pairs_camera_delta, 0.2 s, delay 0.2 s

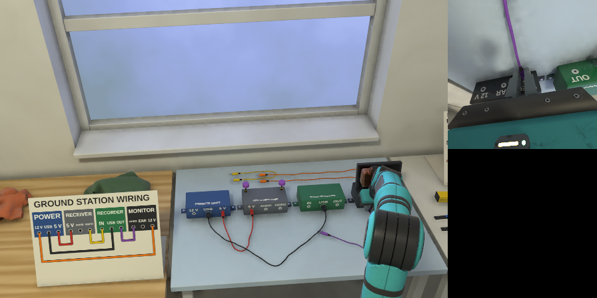R 548 221 1720, 1 52 86, -100 6 -2, 9. Camera 1253, -3 -80 -59

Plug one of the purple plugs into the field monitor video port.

position x=-1 y=-7 z=+8 grip=-9
